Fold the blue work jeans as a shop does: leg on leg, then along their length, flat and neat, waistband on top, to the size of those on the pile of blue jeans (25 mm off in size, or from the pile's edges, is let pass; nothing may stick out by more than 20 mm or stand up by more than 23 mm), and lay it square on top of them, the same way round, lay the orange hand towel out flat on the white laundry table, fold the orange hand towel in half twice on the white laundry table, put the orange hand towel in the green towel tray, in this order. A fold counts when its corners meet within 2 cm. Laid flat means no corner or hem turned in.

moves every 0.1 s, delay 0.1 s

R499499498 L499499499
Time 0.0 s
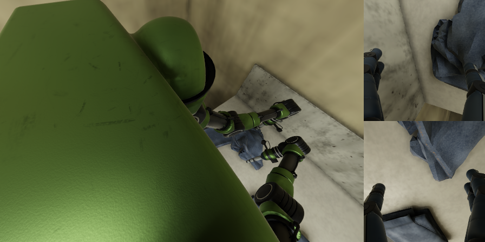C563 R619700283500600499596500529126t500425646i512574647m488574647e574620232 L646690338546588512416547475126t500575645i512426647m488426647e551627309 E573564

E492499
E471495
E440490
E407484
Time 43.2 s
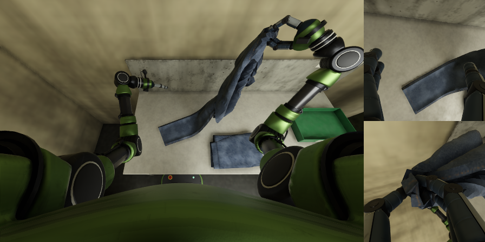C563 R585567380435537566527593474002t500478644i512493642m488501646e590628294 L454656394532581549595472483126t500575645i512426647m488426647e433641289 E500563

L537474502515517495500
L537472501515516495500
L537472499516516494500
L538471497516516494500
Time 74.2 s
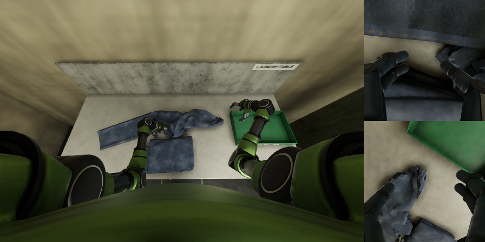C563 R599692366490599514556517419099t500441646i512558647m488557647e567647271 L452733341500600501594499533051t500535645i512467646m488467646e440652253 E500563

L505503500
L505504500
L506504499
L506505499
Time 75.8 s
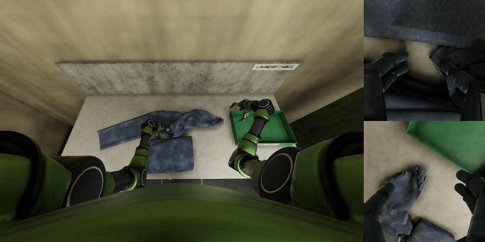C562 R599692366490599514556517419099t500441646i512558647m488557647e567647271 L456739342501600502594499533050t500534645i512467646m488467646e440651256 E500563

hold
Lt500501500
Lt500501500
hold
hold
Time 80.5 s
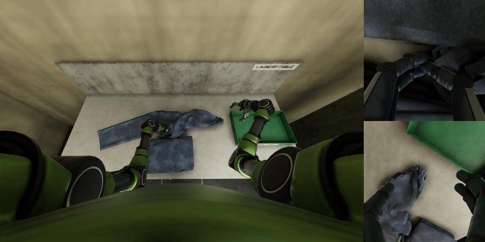C562 R599692366490599514556517419099t500441646i512558647m488557647e567647271 L456740342500600501594499533000t500502640i512496643m488497643e440651256 E500563

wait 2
L499500499
L498498498
L497494498m500511495
L496491498
L494488498t500487493
L494485498m500511495
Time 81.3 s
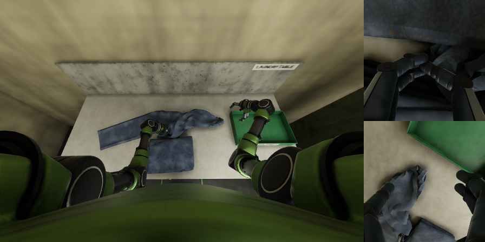C563 R599692366490599514556517419099t500441646i512558647m488557647e567647271 L455738341500600501594499533000t500502640i512497643m488497643e440652255 E500563

L493484497
L493484497i500512494
L493486497t500487492
L494487498
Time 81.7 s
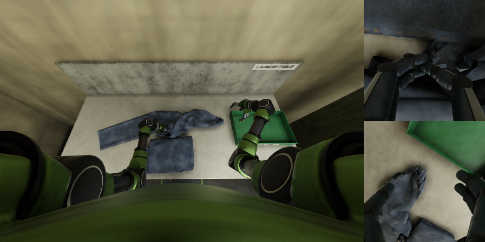C563 R599692366490599514556517419099t500441646i512558647m488557647e567647271 L453733341500600501594499533000t500502641i512497643m488498643e440652253 E500563

L496490498499500500500m500511494
L497492499
L498495499t500487493
L499497499
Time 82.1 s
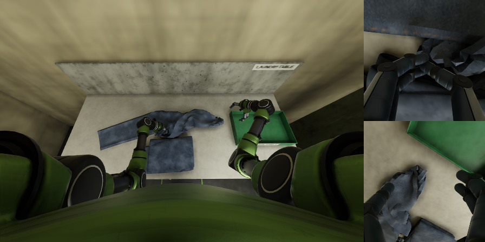C563 R599692366490599514556517419099t500441646i512558647m488557647e567647271 L452730341500600501594500533000t500502640i512498643m488498643e440652252 E500563

L500500499t500507505i500497503m500497503
L500500499t500505505i500498503m500498503
Lm500499503
Lt500501501i500501500m500501500
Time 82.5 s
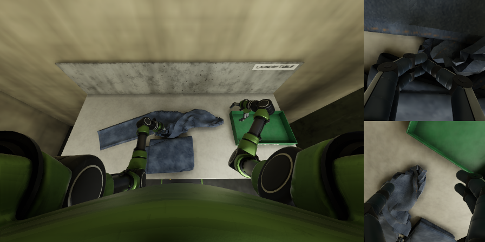C563 R599692366490599514556517419099t500441646i512558647m488557647e567647271 L452730340500600500594500533000t500506645i512495646m488495646e440652252 E500563

Lt500489495i500509496m500509496
Lt500482490i500515493m500515493
L500499499t500491495i500506497m500506497
L501497500t500518503i500483503m500480503
L502494500t500539504i500458503m500463503
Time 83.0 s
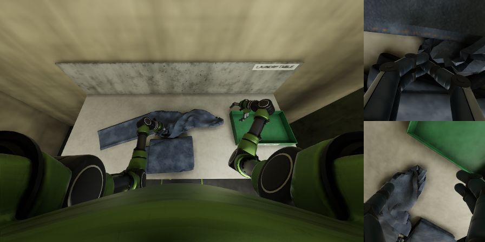C563 R599692366490599514556517419099t500441646i512558647m488557647e567647271 L452730341500600500594500533000t500503643i512498645m488498645e440652252 E500563

L503491500t500544503m500458502
L504488500501500500500i500472500
L505485501t500518498i500482498m500480498
L507484501
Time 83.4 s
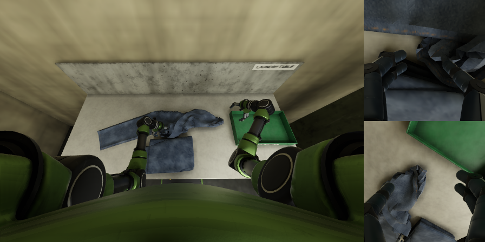C563 R599692366490599514556517419099t500441646i512558647m488557647e567647271 L453728341500600501594500533066t500543647i512460649m488460648e440652252 E500563

L509485502
L511489503i500497499
L513494504t500501500
L514498504
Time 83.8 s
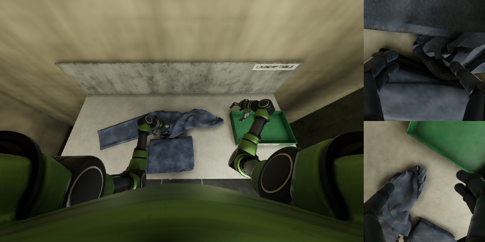C562 R599692366490599514556517419099t500441646i512558647m488557647e567647271 L456723342500600501594500533084t500551646i512450647m488450647e440652251 E500563

L514500503
L511500502
L509500502
L506500501
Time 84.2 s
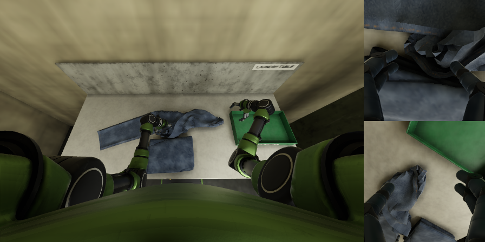C563 R599692366490599514556517419099t500441646i512558647m488557647e567647271 L460723343500600501594500533085t500552646i512450647m488450647e440652253 E500563

hold
hold
hold
L499500499
L499502499
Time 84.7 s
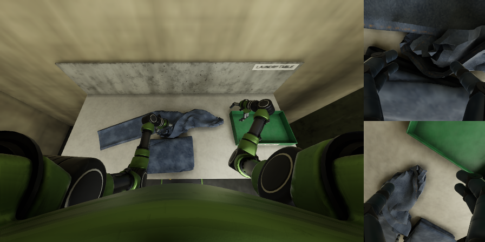C563 R599692366490599514556517419099t500441646i512558647m488557647e567647271 L462723344500600501594500533085t500552646i512450647m488450647e441652253 E500563

L498504499
L498506499
L499507499
L499508499
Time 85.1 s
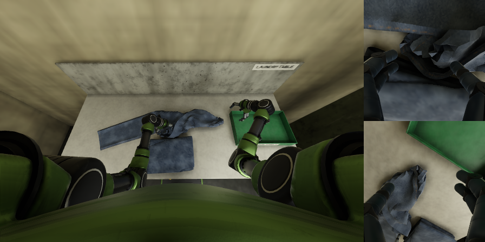C563 R599692366490599514556517419099t500441646i512558647m488557647e567647271 L462724344500600501594500533085t500552646i512450647m488450647e441652253 E500563

L500507499
L499507498
L499507498
L499507498
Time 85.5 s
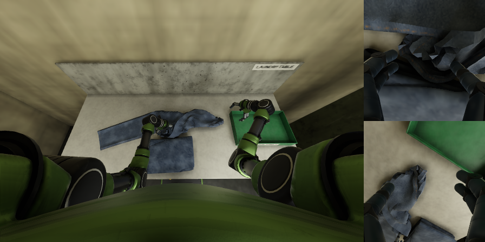C563 R599692366490599514556517419099t500441646i512558647m488557647e567647271 L462726343500600501594500533085t500552646i512450647m488450647e441652254 E500563

L500507499
L500507499
L500507499
L500507499
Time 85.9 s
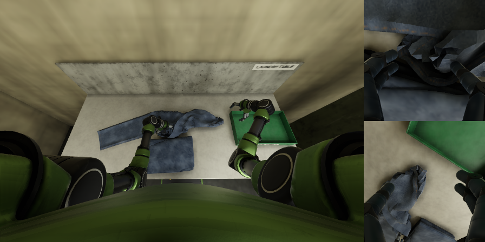C563 R599692366490599514556517419099t500441646i512558647m488557647e567647271 L462729343500600501594500533085t500552646i512450647m488450647e441652254 E500563

L500507499
L500507499
L500507499
L499507499
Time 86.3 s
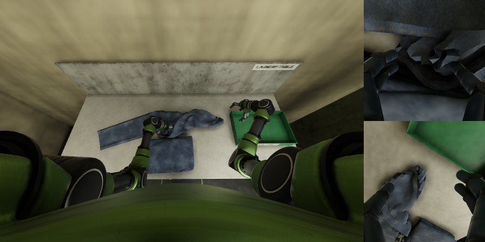C563 R599692366490599514556517419099t500441646i512558647m488557647e567647271 L462732343500600501594500533085t500552646i512450647m488450647e441652255 E500563

L499508499
L499508499
L499507499
L500507499
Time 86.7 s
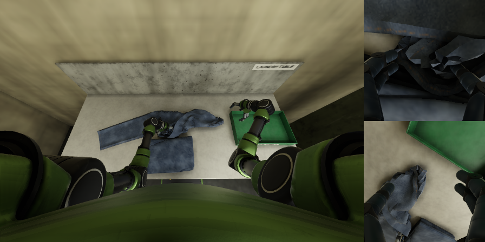C563 R599692366490599514556517419099t500441646i512558647m488557647e567647271 L462734343500600501594500533085t500552646i512450647m488450647e441651256 E500563

L500507498
L500507498
L499507498
L499508498
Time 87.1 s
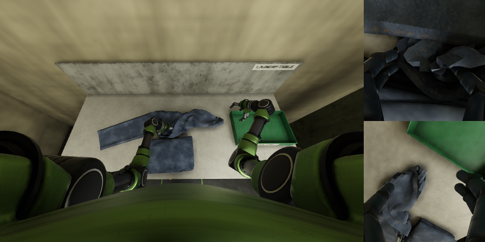C563 R599692366490599514556517419099t500441646i512558647m488557647e567647271 L462737343500600501594499533085t500552646i512450647m488450647e441651256 E500563

L499508498
L499508499
L500507499
L499499499t500499500
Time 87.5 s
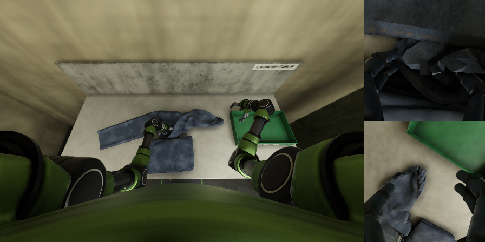C562 R599692366490599514556517419099t500441646i512558647m488557647e567647271 L462739343500600501594499533086t500552646i512450647m488449647e441651257 E500563

hold
hold
hold
hold
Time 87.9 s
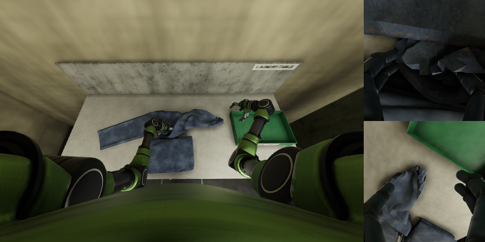C562 R599692366490599514556517419099t500441646i512558647m488557647e567647271 L462739343500600501594499533086t500552645i512450646m488449647e441651257 E500563

hold
Lt500499500
L499501498i500499501
Lt500497500i500502501m500501500
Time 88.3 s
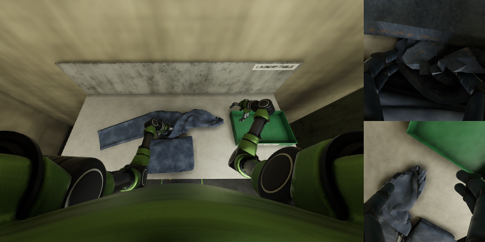C562 R599692366490599514556517419099t500441646i512558647m488557647e567647271 L462739343500600501594499533085t500552645i512450646m488449647e441651257 E500563

L499502499t500494500i500505500m500504500
Li500504500
Lt500494500i500504500m500504500
Lt500494500i500505500m500505500
hold
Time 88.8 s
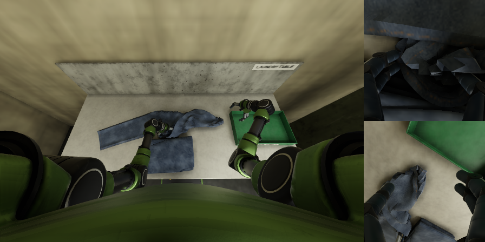C562 R599692366490599514556517419099t500441646i512558647m488557647e567647271 L462739343500600501594499533078t500548645i512453647m488453647e441651257 E500563

Lt500494500i500506500m500506500
Lt500488500i500512500m500511500
L499502499t500491500i500506500m500505500
Lt500481497i500514498m500513498
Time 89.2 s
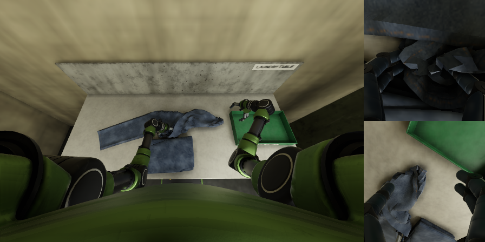C562 R599692366490599514556517419099t500441646i512558647m488557647e567647271 L462739343500600501594499533064t500541645i512460647m488461647e441651257 E500563

Lt500471493i500521496m500521496
Lt500472493i500521496m500521496
Lt500478493i500519496m500519496
Lt500484496i500516497m500515497
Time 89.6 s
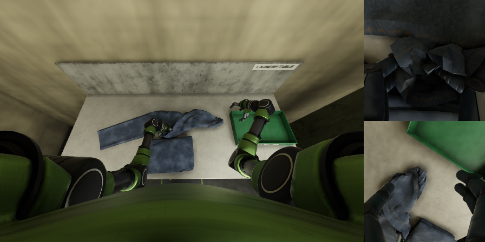C563 R599692366490599514556517419099t500441646i512558647m488557647e567647271 L462739343500600501594499533018t500515640i512479643m488480643e441651257 E500563

L500500499t500488497i500514497m500512497
L500501499t500490498i500512498m500510498
Lt500490497i500511497m500509498
Lt500491497i500510497m500508498
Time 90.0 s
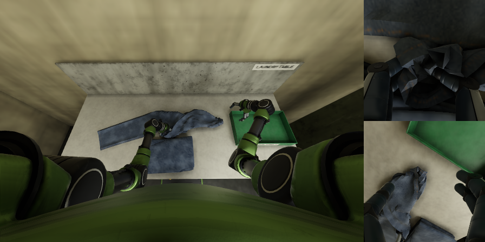C562 R599692366490599514556517419099t500441646i512558647m488557647e567647271 L462740343500600501594499533002t500508639i512488643m488489643e441651257 E500563

Lt500492498i500509498m500507498
L499502499t500494499i500507499m500505499
Lt500495499
Lt500488495i500513495m500511496
L499502498t500486493i500514494m500513495
Li500515494m500513495
Lt500486493
Lm500513495
hold
L499501498t500485493
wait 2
L498498498
L497493497500500499500
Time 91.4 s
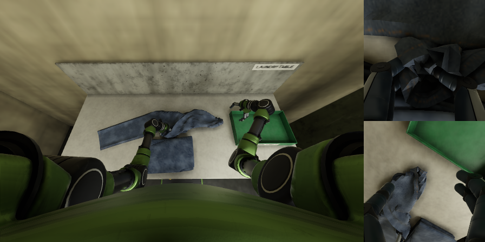C562 R599692366490599514556517419099t500441646i512558647m488557647e567647271 L462739343500600501594499533001t500508641i512488645m488490644e441651257 E500563

L495486496i500515494m500513494
L493478495500500498500m500513494
L491470494501500498500
L490464493501500498500t500484492
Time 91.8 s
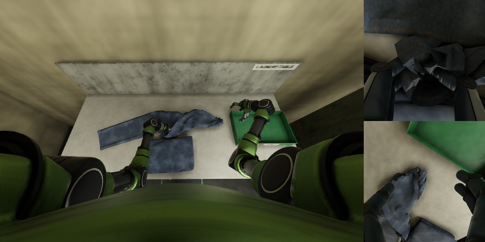C563 R599692366490599514556517419099t500441646i512558647m488557647e567647271 L461736342501600501594498533001t500508641i512489645m488491644e440652255 E500563

L489461491501500498500
L487459490501500497500i500515493
L487460490m500514494
L486461491500500497500
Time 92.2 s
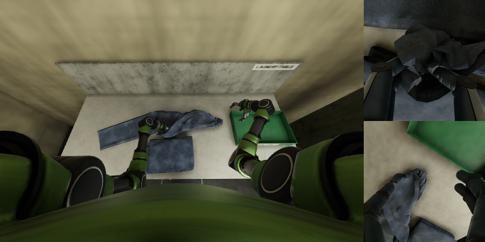C563 R599692366490599514556517419099t500441646i512558647m488557647e567647271 L457724340504600503594496533001t500507641i512489645m488491644e440652249 E500563

L485462490500500498500i500516493
L482464488500499497500
L477468485
L472473484501500497500
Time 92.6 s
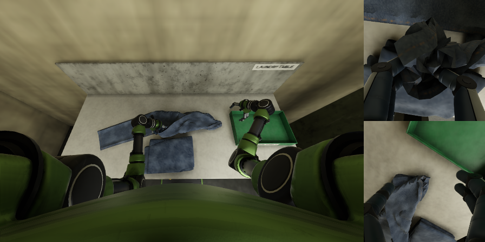C563 R599692366490599514556517419099t500441646i512558647m488557647e567647271 L453711337507600503594492534001t500508641i512489645m488491644e440652244 E500563

L468478483501500497500
L465482483501500497500
L464486483501500497500
L463488483501500497500
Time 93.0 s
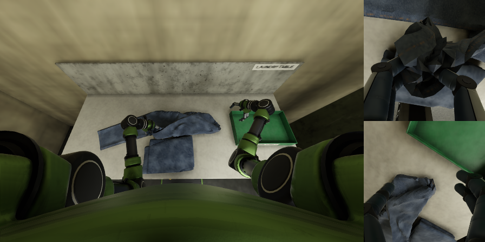C562 R599692366490599514556517419099t500441646i512558647m488557647e567647271 L443704332510599504593489534001t500508642i512489645m488491644e442652241 E500563

L463490482
L462491482501500498500
L462491482501500498500
L462491482501500497500
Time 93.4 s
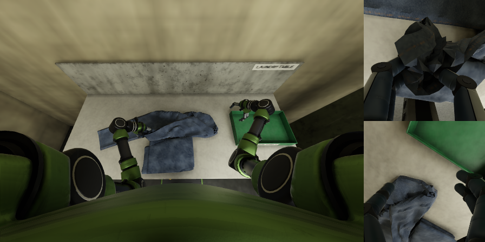C563 R599692366490599514556517419099t500441646i512558647m488557647e567647271 L431700327514599506593485534001t500508642i512489645m488491644e443652240 E500563

L461492482
L461492482500500497500
L462493482
L464494483501500498500
